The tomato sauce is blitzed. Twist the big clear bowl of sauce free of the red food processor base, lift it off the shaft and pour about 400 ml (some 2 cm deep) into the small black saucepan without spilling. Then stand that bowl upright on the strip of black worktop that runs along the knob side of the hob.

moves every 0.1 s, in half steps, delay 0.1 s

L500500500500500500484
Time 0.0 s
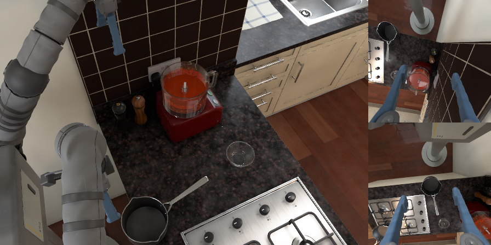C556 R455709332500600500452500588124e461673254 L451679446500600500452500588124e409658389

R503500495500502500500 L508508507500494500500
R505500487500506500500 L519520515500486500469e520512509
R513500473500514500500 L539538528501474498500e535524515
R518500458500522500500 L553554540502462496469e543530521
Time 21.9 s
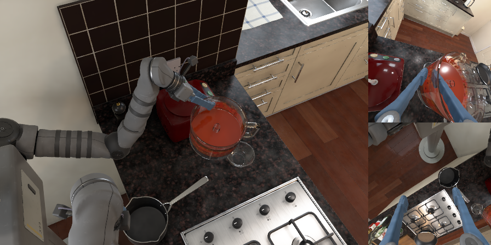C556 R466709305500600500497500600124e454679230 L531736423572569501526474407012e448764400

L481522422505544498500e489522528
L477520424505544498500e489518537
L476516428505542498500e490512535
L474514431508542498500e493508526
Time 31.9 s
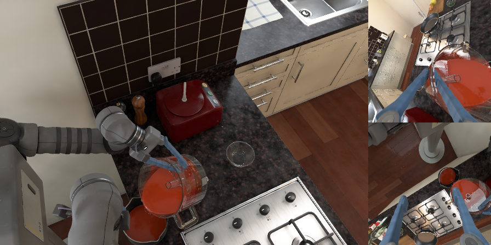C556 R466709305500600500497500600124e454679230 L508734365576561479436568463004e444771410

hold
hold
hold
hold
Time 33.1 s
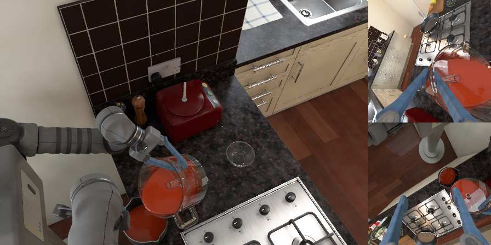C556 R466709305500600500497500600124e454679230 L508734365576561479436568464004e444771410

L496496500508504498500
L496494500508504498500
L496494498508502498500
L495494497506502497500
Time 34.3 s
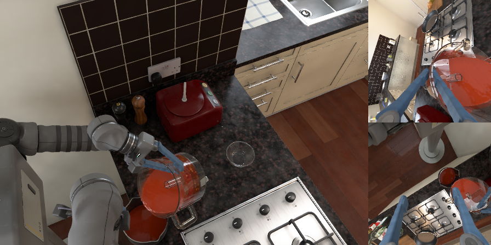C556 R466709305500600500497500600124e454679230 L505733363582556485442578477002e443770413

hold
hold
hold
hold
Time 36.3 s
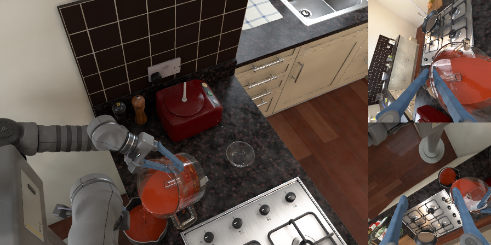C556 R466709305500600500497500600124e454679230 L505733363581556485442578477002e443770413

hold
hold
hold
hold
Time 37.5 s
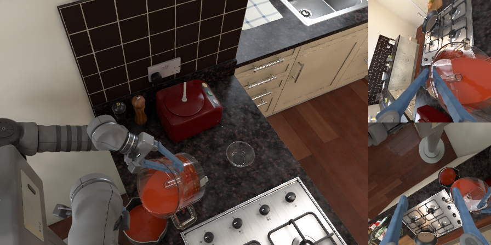C556 R466709305500600500497500600124e454679230 L505733363581556485442578477002e443770413

hold
hold
hold
hold
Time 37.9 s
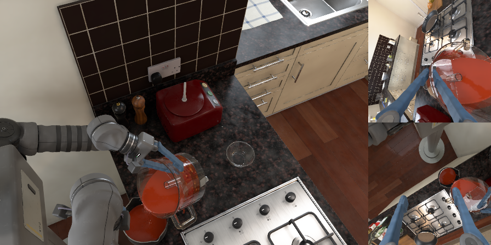C556 R466709305500600500497500600124e454679230 L505733363581556485442578477002e443770413

hold
hold
hold
hold
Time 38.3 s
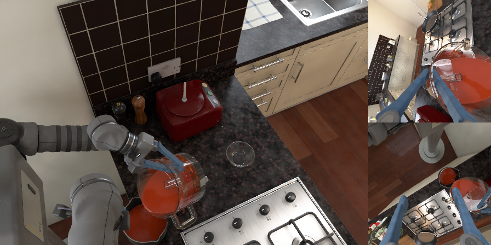C556 R466709305500600500497500600124e454679230 L505733363581556485442578477002e443770413

hold
hold
hold
hold
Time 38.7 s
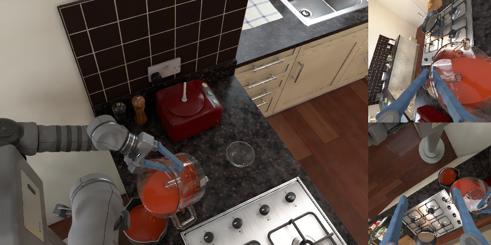C556 R466709305500600500497500600124e454679230 L505733363581556485442578477002e443770413

hold
hold
hold
hold
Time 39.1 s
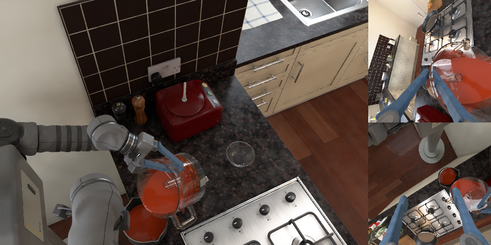C556 R466709305500600500497500600124e454679230 L505733363581556485442578477002e443770413

hold
L499498502496500503500
L503500504494500506500
L508504507490500510500
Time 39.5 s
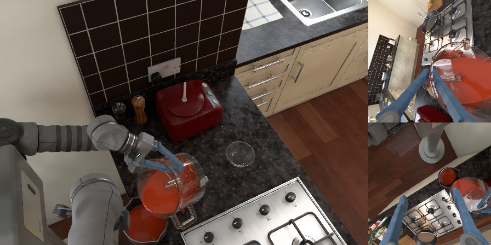C556 R466709305500600500497500600124e454679230 L506734363581556485442578477002e443770412

L514506512485500515500
L518512517480498521500
L521516520477498526500
L520518522476496528500
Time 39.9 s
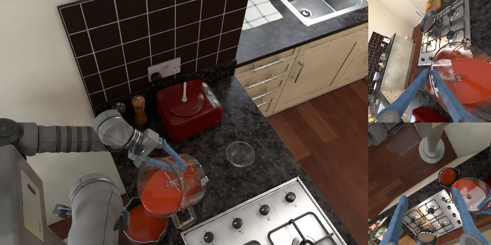C556 R466709305500600500497500600124e454679230 L508735366576562480435570470002e444770411

L516516520477496526500
L514512517480496521500
L508510514483496518500
L506510510484496516500
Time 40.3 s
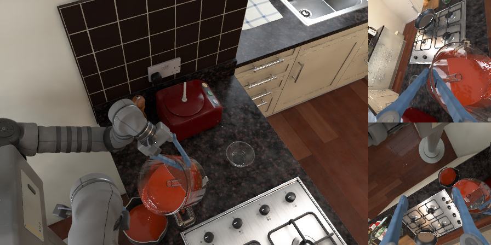C556 R466709305500600500497500600124e454679230 L511739369567569473427556461002e444770411

L503508511484494516500
L503506511484494516500
L501506510484494516500
L501504510487496516500
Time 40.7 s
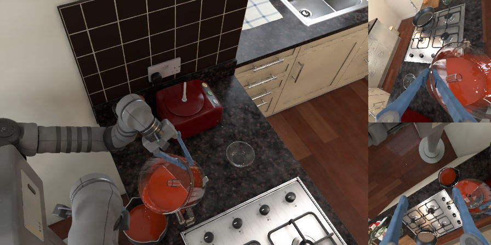C556 R466709305500600500497500600124e454679230 L512741371562573470424547455002e444769411

L501504510486496513500
L501500507490496510500
L500498504
hold
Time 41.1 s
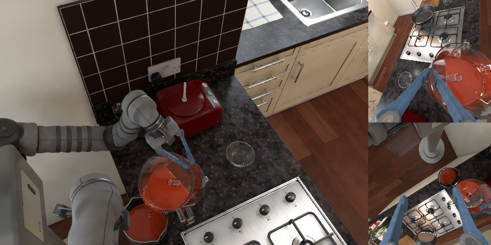C556 R466709305500600500497500600124e454679230 L513742372558574467422540451003e444769412

L499496502495500504500
hold
L497496501
hold
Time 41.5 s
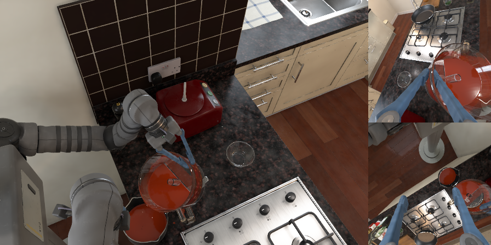C556 R466709305500600500497500600124e454679230 L513742372558575467422539451003e444769412

hold
hold
hold
hold
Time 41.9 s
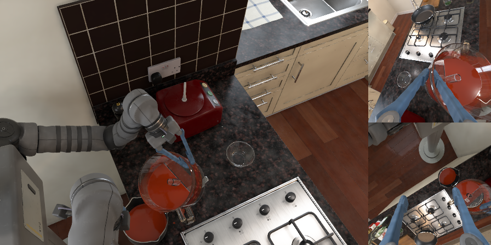C556 R466709305500600500497500600124e454679230 L513742372558575467422539451003e444769412

hold
hold
hold
L503496504495500504500
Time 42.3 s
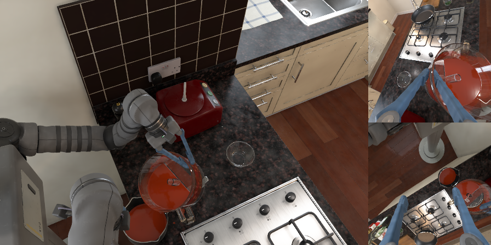C556 R466709305500600500497500600124e454679230 L513742372558575467422539451003e444769412

L508498511494500506500
L520498522491498509500
L529500534489496512500
L544504549485492515500
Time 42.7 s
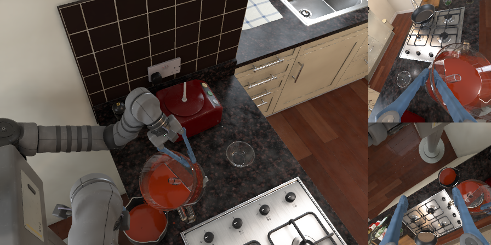C556 R466709305500600500497500600124e454679230 L515742375556575466421536450003e444768412

L552506564481490519500
L560510583477484522500
L562512595473480524500
L556514603473472524500
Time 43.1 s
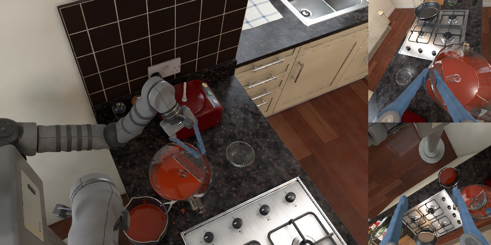C556 R466709305500600500497500600124e454679230 L524744386551577462422523442004e446763412

L546514604471468523500
L529514602472466521500
L516514597474464518500
L496514591475462516500
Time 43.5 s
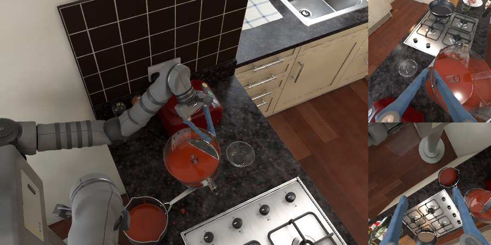C556 R466709305500600500497500600124e454679230 L532748403548578459431504427004e446759415

L481514585477460513500
L463514580478458511500
L450518575479458509500
L441522563482458508500
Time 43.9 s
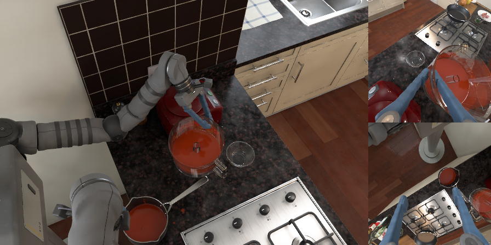C556 R466709305500600500497500600124e454679230 L530751416552576462448493415005e444762419

L437528552484458505500
L432534534486456504500
L427540513490456501500
L415546488492456502500
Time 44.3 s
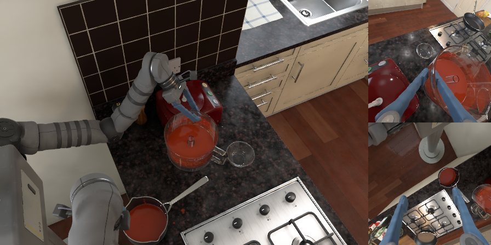C556 R466709305500600500497500600124e454679230 L519757426560575473476486404005e435778423

L404552471494458503500
L396556457494462503500
L394562452495466502500
L403568452493472501500
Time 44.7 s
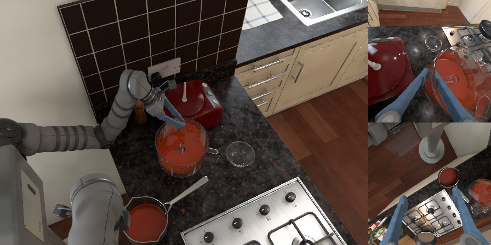C556 R466709305500600500497500600124e454679230 L503766422565575490501486401005e422793428

L416574457493478501500e415580493
L442578469493486501500e427578467
L465576481495492502500e438574442
L485568490e454564430
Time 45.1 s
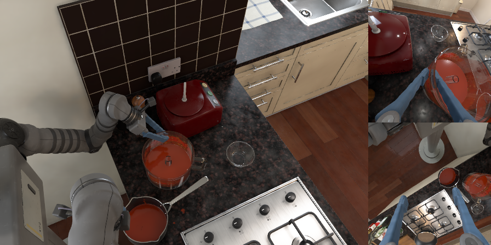C556 R466709305500600500497500600124e454679230 L490779416566575498514485402005e409806424

L493556496e463552430
L496540498e471538444
L498526499e478528456
L499514497e485516474
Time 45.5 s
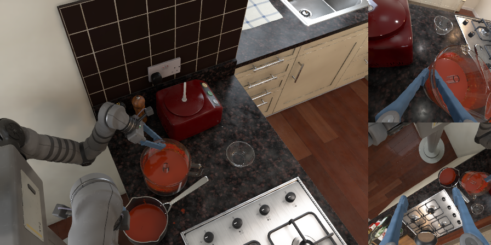C556 R466709305500600500497500600124e454679230 L488789415565576498515484402004e405813415

Le492510486
Le495504497
Le495504497
Le495504497
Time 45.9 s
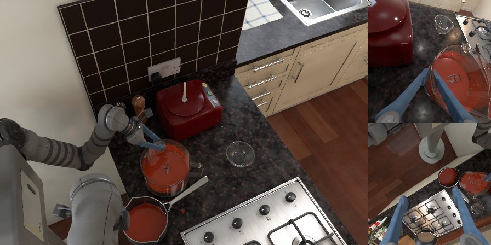C556 R466709305500600500497500600124e454679230 L488790415566575498515485402003e404814413

Le495504497
Le495504497
L498496499496500503500
hold
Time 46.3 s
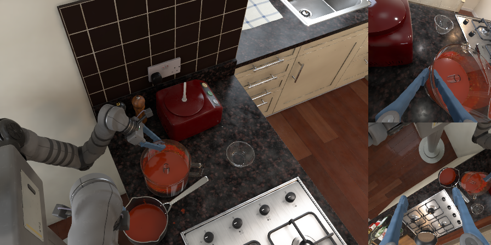C556 R466709305500600500497500600124e454679230 L488790415566575498515485402003e404814414

hold
hold
hold
hold
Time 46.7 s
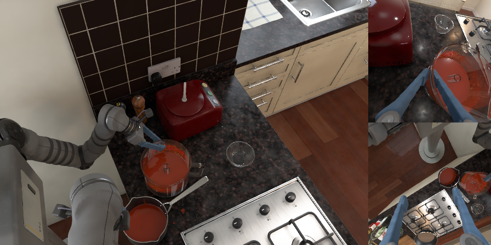C556 R466709305500600500497500600124e454679230 L488790415566575499515485402003e404813415

hold
L499496502497500501529
L500500500499500497500
hold
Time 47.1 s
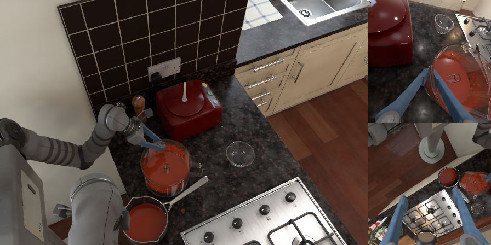C556 R466709305500600500497500600124e454679230 L488790415566576499515485402003e404813415

hold
L500500500
hold
hold
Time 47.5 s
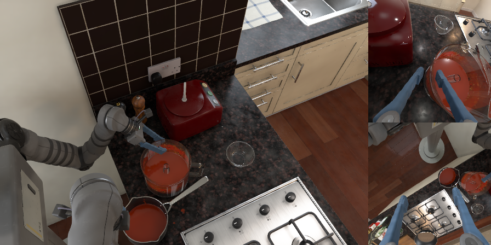C556 R466709305500600500497500600124e454679230 L488790415566575498515485402035e404814413

L500496500
L500488500
L498470499501500498500
L496450498500500496500
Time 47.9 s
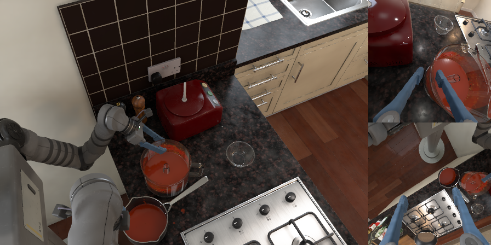C556 R466709305500600500497500600124e454679230 L488789415567575498515485402035e405813415

L497424501504500488500
L499402502506500481500
L503392504509500471500
L505394503510500465500
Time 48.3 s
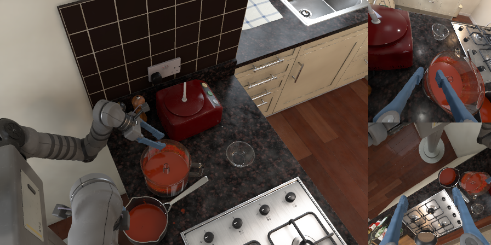C556 R466709305500600500497500600124e454679230 L488775415572569500514486402035e410807423

L505410503510500465500
L506428501510500469500
L505450503506500476500
L506468501505500482500
